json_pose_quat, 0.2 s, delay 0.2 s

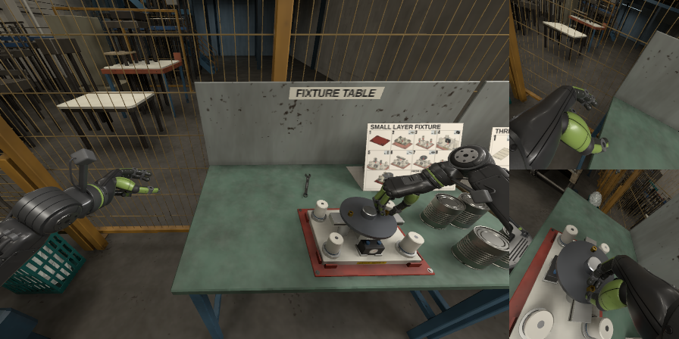R 492 -414 140, 0 0 -100, 27 96 0, 10, tips 16 37 125, 24 62 125, 6 62 125, -10 40 66, -21 39 60. L 519 304 232, 54 -61 -58, -74 -67 1, 63, tips 15 -8 124, 24 -86 126, 6 -86 125, -10 -40 66, -21 -39 59. Base. Camera 113 0 583, 80 0 -60, 0 -100 0
{"right": {"position": [0.492, -0.414, 0.140], "rotation": [0.002, 0.136, 0.991, 0.000], "gripper": 0.010, "thumb": [0.016, 0.037, 0.125], "index": [0.024, 0.062, 0.125], "middle": [0.006, 0.062, 0.125], "ring": [-0.010, 0.040, 0.066], "little": [-0.021, 0.039, 0.060]}, "left": {"position": [0.519, 0.304, 0.232], "rotation": [0.190, 0.811, -0.360, 0.420], "gripper": 0.063, "thumb": [0.015, -0.008, 0.124], "index": [0.024, -0.086, 0.126], "middle": [0.006, -0.086, 0.125], "ring": [-0.010, -0.040, 0.066], "little": [-0.021, -0.039, 0.059]}, "base": [0.000, 0.000, 0.000]}

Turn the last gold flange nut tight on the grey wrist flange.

{"right": {"position": [0.488, -0.413, 0.140], "rotation": [0.003, 0.506, 0.862, -0.001], "gripper": 0.000, "thumb": [0.017, 0.053, 0.118], "index": [0.023, 0.054, 0.122], "middle": [0.006, 0.054, 0.122], "ring": [-0.009, 0.040, 0.061], "little": [-0.020, 0.040, 0.055]}, "left": {"position": [0.516, 0.302, 0.234], "rotation": [0.190, 0.811, -0.360, 0.421], "gripper": 0.064, "middle": [0.006, -0.085, 0.125]}}
